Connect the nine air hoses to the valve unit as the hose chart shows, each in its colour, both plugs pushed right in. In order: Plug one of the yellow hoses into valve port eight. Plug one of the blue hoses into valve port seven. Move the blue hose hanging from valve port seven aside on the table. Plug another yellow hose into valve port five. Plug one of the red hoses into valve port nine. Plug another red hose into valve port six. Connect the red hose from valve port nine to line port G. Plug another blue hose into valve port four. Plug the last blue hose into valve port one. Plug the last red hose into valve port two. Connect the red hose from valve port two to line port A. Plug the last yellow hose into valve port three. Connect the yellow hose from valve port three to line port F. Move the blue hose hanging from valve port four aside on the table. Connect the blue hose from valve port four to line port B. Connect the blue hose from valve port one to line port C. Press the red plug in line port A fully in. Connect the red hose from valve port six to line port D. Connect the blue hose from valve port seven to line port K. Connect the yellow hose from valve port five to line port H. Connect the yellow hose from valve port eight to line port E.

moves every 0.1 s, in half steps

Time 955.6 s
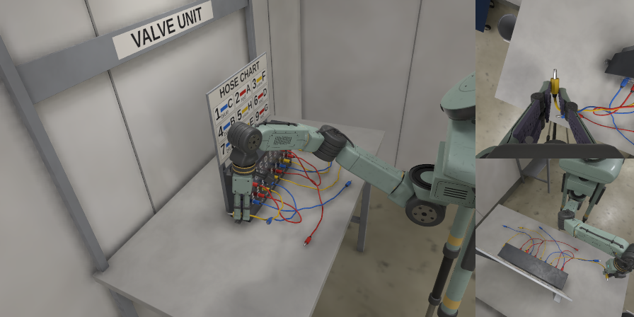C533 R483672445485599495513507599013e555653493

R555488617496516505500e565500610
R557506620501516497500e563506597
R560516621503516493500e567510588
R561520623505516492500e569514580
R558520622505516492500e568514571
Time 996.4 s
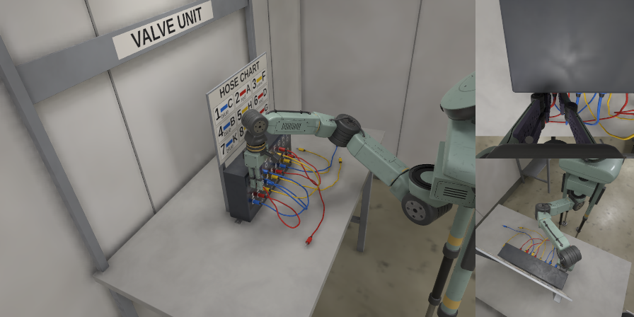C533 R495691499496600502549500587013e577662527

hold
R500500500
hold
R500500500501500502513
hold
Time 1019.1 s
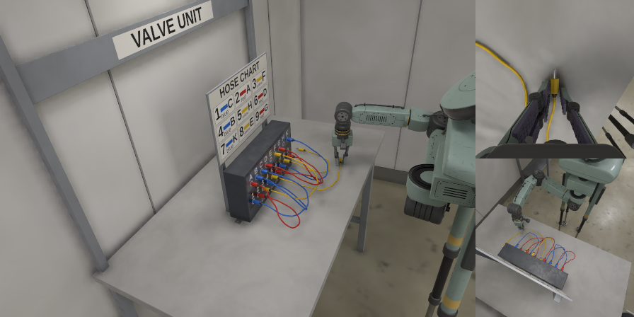C533 R590729576502600505598499482015e671674535

hold
hold
hold
hold
hold
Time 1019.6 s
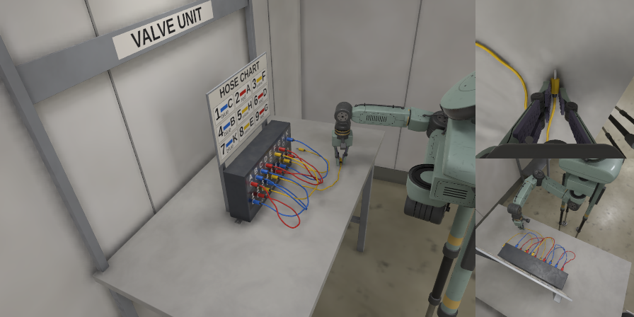C533 R590729576502600505598499482013e671674535

hold
hold
R497476499500498500500
R494448499500492500500
R483424492500480500500e486468497
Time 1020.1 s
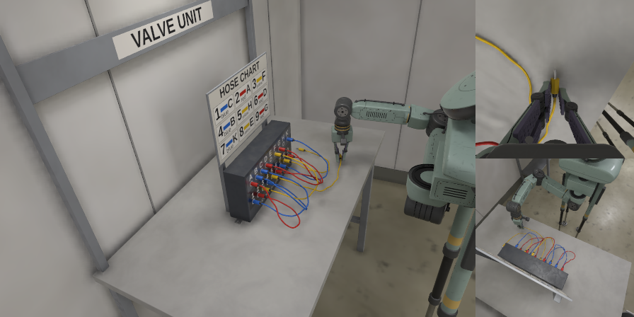C533 R589722576501600505599500486013e670672535

R470412486500466500500e472460501
R455406481500452500500e461462506
R445404476500442500500
R442412475500438500500
R439416475500434500500
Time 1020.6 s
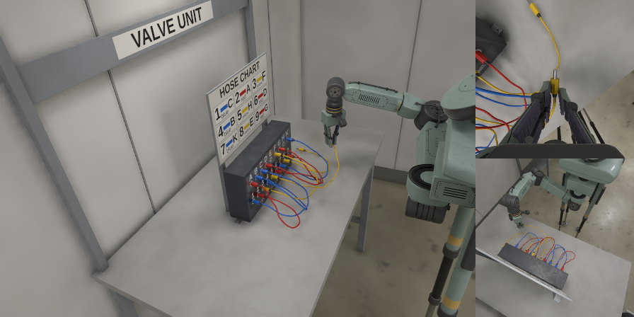C533 R575697570498600505594500535013e659664537

R433422472502434499500e436474512
R424432470502436499500e426472511
R409450468500436500500e414482514
R397474468500440500500e408494515
R396492471500450500500e409500513
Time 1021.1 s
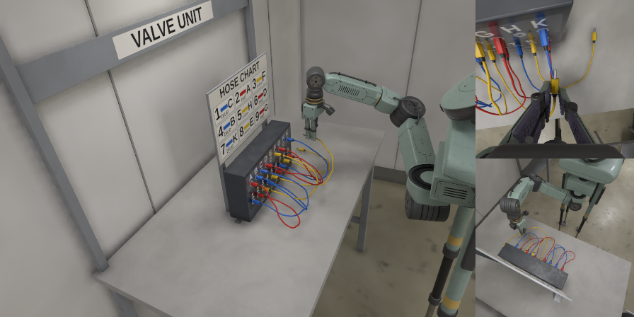C533 R552684562496600503559500580013e638658541

R405502477501462502500e418504509
R425520486501478502500e439510508
R446536496e462516507
R472538504e484518508
R488528503e496514505
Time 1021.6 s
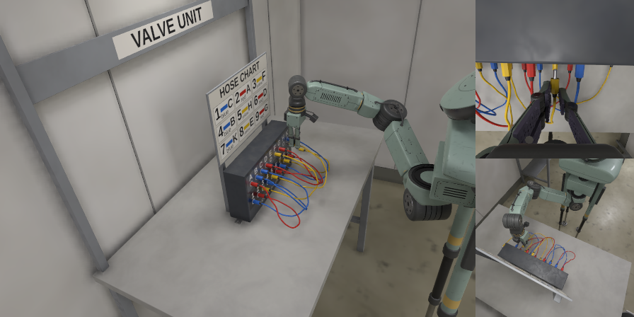C533 R537690560495600503548500588013e623661543

R497514502
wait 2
R500500500
hold
R495500503
R492500505
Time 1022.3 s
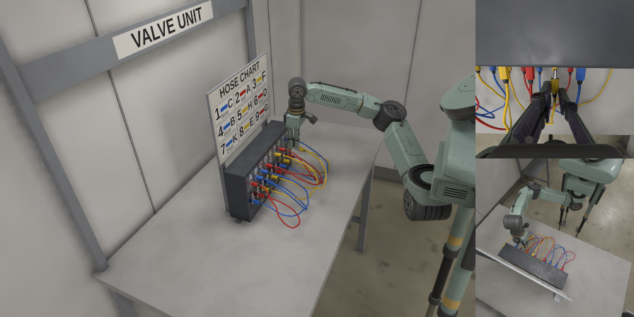C533 R536691560495600503548500588013e623662543

R490502506
R490502506499500503500
R490500506
R492498505
R488500507
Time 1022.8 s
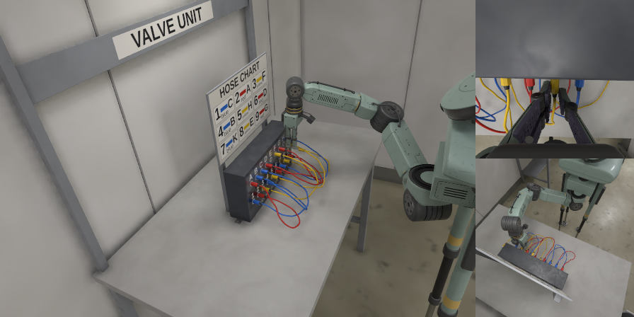C533 R534691562494600502548501588013e620663543

R488502507502500499500
R486502509
R488502507501500502500
R486502509503500505500
R483502511
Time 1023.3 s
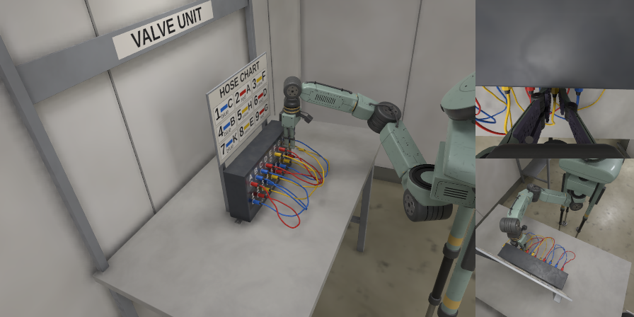C533 R532691563494600503548500588013e618663543

R480502510
R490502506501500502500
R495502503501500502500
R498502501
R500502500
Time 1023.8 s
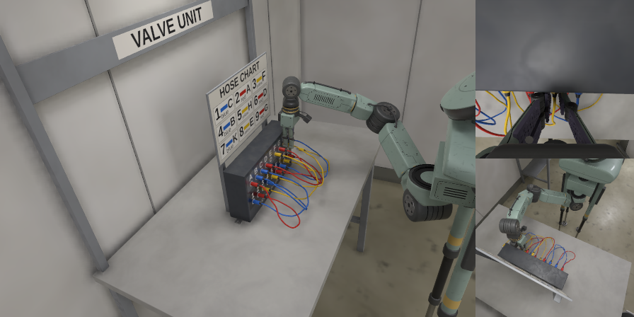C533 R531691563494600503548500588013e617663543

R500502500500500500500
hold
hold
R498502501500500500512
hold
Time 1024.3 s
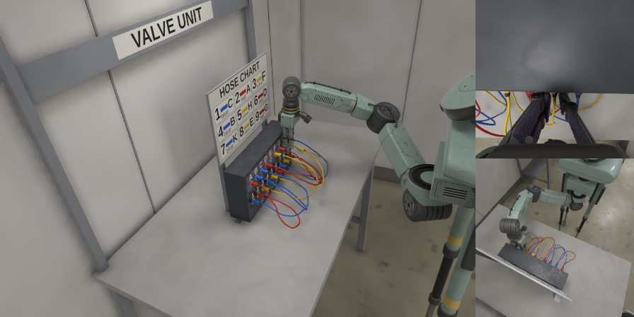C533 R531691563494600503548500588016e617663543

hold
hold
R503494498
R508476495e506482494
R520458494e514476491
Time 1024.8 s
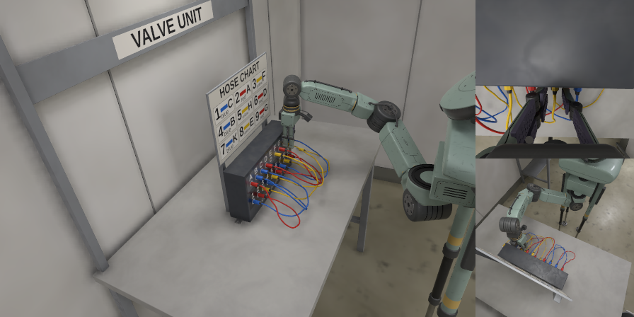C533 R533688562494600503548500588025e618662543

R544454506e531478492
R562468523498504501509e547488496
R572496554498508501500e552504503
R573520582499508498500e548518508
R568542589499510498500e544528510
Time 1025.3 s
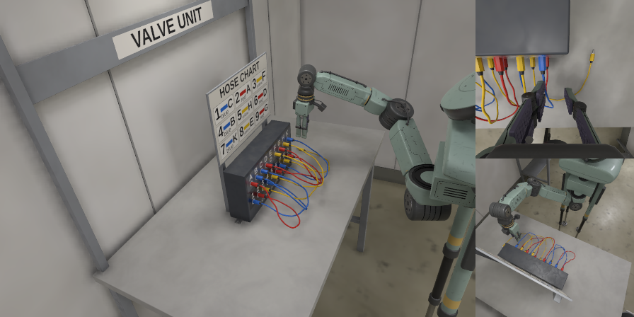C533 R548685573494600503551500586034e629660542

R567554588499512498500e541530509
R563558585502512499500e534530509
R556562585502514499500e525534510
R538570587500514500500e504538514
R513574584499512498500e475534513
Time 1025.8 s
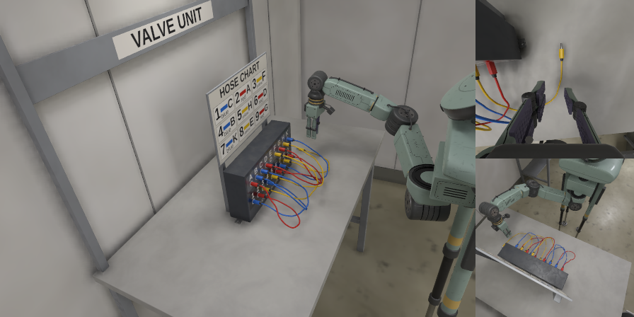C533 R563703599495600502562501578034e636669545

R475570570501510497500
R448562552502508499500
R446556534503506501500
R458552524
R474540512503502501500
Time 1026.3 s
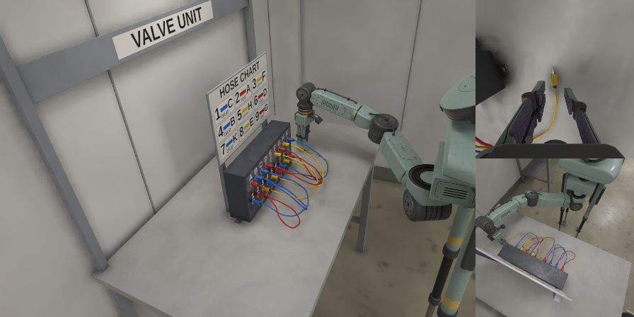C533 R553719610496600502566501575034e621678548

R488526503
R497512499
R500506500
hold
hold
R500502500500498500500
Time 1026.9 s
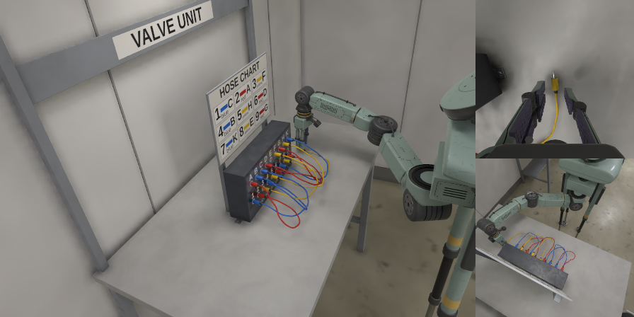C533 R552721610496600503567500575034e620680549

R503516498502490499500
R507530496502482499492
R508532497499484498500
R506526498499490498490e510506501
R502520499500494500500
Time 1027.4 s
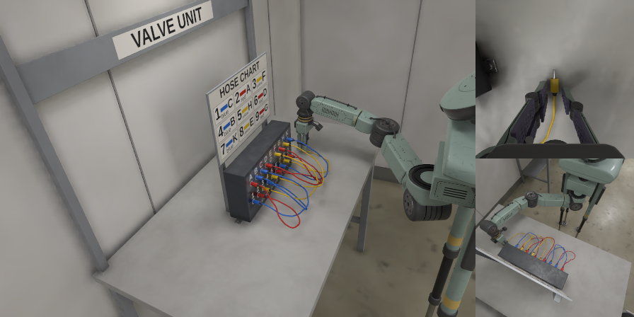C533 R554728609496600503558499581024e623683549

R500512500
hold
R500502500
R500500500500500500476
hold
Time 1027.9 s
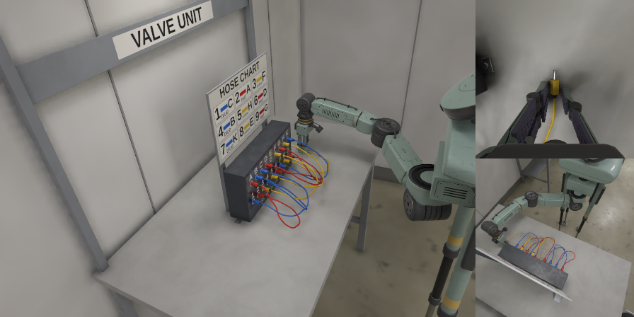C533 R554729609496600503557500582021e624683549

hold
hold
hold
hold
hold
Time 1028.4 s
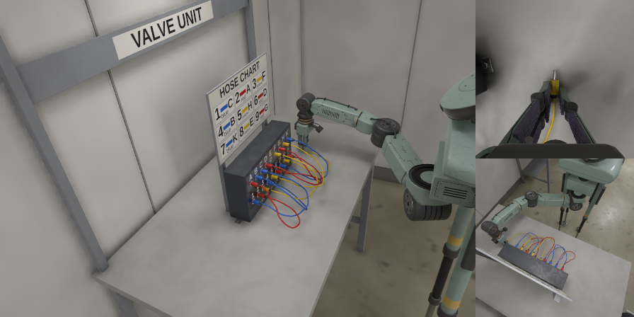C533 R554729609496600503557500582013e624683549

hold
R502474499
R508448495
R529426482
R552420467500498500500e557456490
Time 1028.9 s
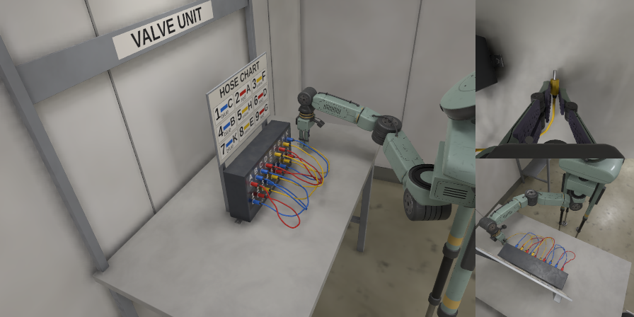C533 R555722608496600503557499582013e626679549

R564416443
R561422421497498499500
R544424401497496499500
R522428392497496499500e556462477
R509430383497496499500e542458476
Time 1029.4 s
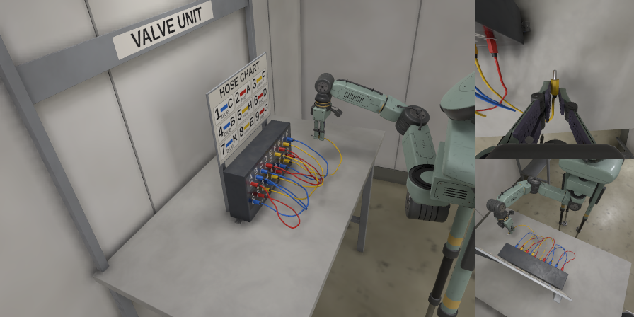C533 R569699586495600505555499584013e647669543

R504436379497496499500e533462477
R502450376497496499500e527470479
R498462373497496499500e521472480
R481472372497496499500e505472485
R458480377e475484502
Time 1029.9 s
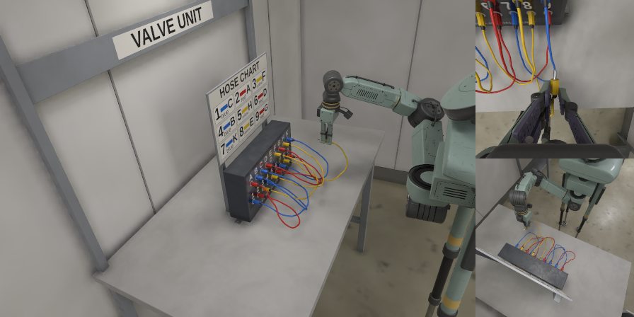C533 R568686553495600505552498586013e654660537

R423488404496496500500e433486514
R393492435e397484517
R371492453497496499500e374486513
R367494461
R378498468501498502500
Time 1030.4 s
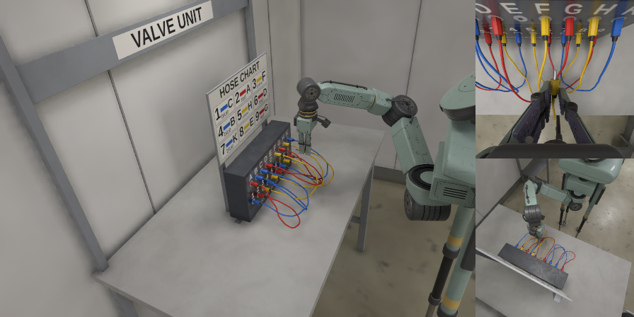C533 R541684536497600502549499587013e627656540

R390504475
R416522487
R442538498e460512499
R469538503
R486528504
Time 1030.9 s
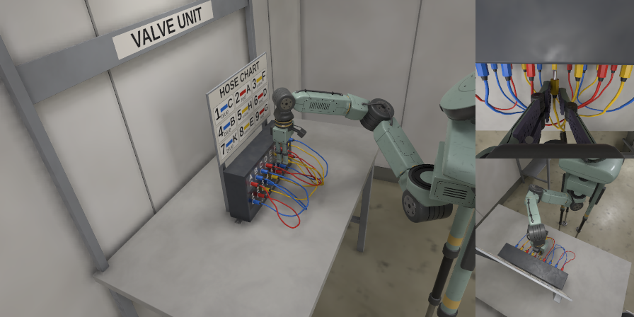C533 R521690532496600503549499587013e609657539

R495516503
hold
hold
hold
R498500501
R493498504501498502500
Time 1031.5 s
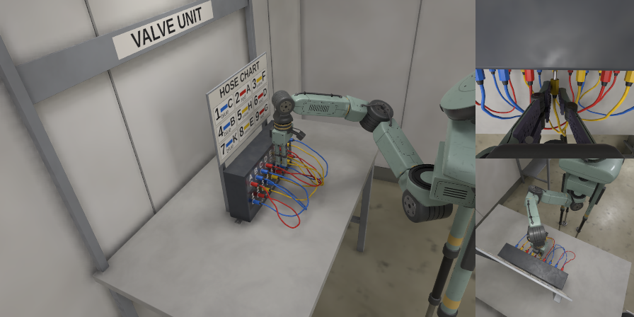C533 R521692533495600503549500587013e609658540

R490498506
R490498506
R490500506
R492500505
R490500506
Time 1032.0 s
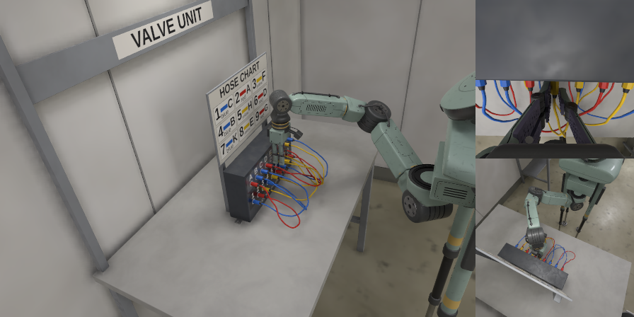C533 R518691534495600503548500588013e607659539

R488500507
R486500509
R488500507500502504500
R486500509502502506500
R483500511
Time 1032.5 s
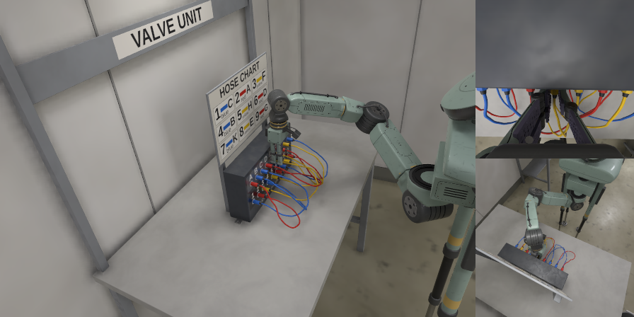C533 R517691535495600503548500588013e605659539

R483500511
R490500506
R497500502501500502500
R500500500
hold
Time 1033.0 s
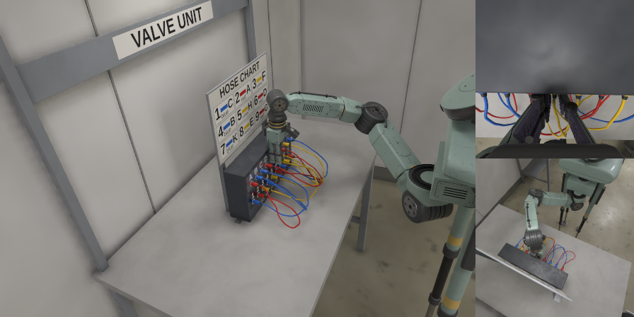C533 R516691536495600503548500588013e604659539

hold
R500500500500500500513
hold
hold
hold
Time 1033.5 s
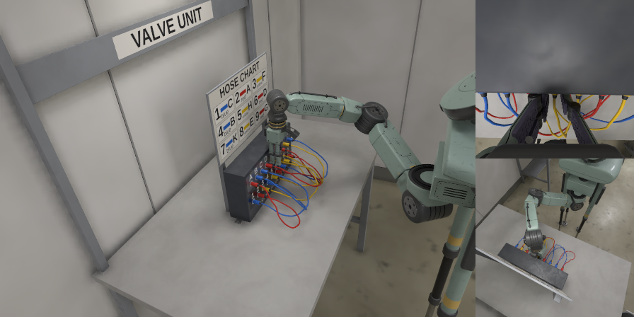C533 R516691536494600503548500588024e604659539

hold
hold
R502494499e505490497
R510474496
R525456494
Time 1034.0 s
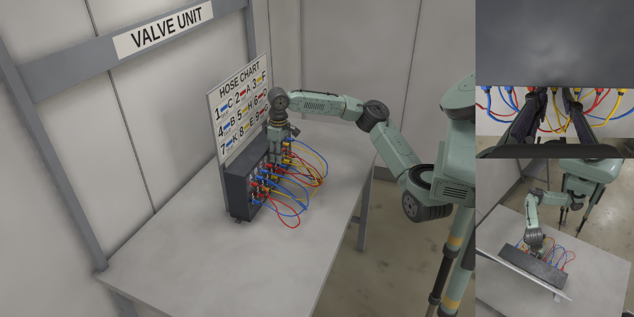C533 R516689536494600503548500588026e605657538

R552458507
R576472530500500500540e569492508
R592492563499500498540e584504513
R595508584498500497540e583516516
R595516594498500497540e578524515
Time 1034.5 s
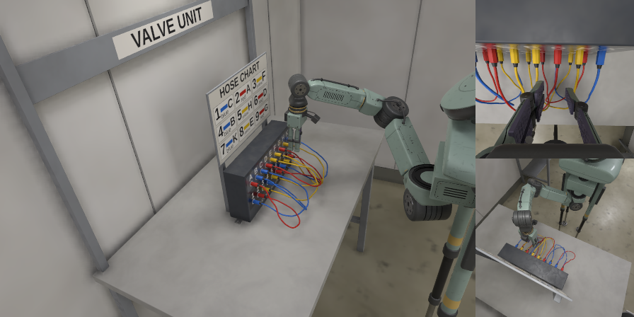C533 R536684547495600503548500588038e623657541

R595518594498500497540e573524511
R597516595498500494540e567522505
R597516595498500494540e560520502
R596518596500500496540e555520501
R592518593500500496540e547518499
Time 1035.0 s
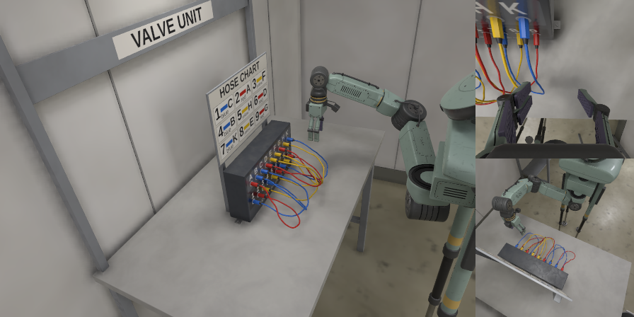C533 R564689575498600501548500588086e641663542

R589516588500500496538e538512497
R577512574e531510497
R563510562e525492491
R548508550e517484489
R533504534e510490494
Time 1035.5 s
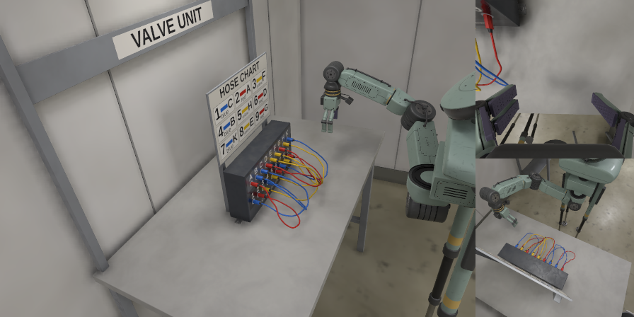C533 R581691591499600500547500588120e649664541

R524504523e506500498
Re503502501
R502502503
R497500499500500500500
hold
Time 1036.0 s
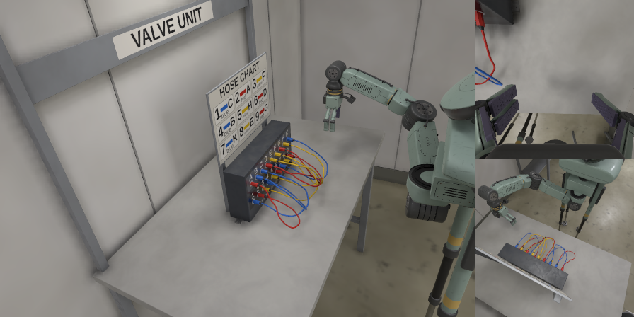C533 R584692594499600500548500588120e650664541

R500500500
hold
hold
hold
hold
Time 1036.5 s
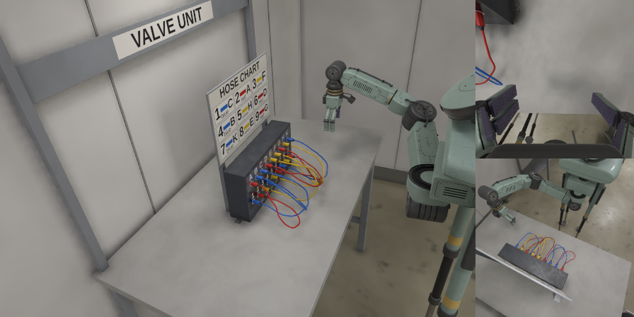C533 R584692594499600500548500588120e649664541

hold
hold
hold
hold
hold
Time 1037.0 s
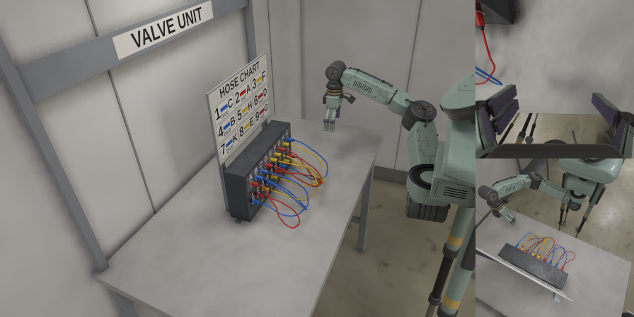C533 R584692594499600500548500588120e649664541

done
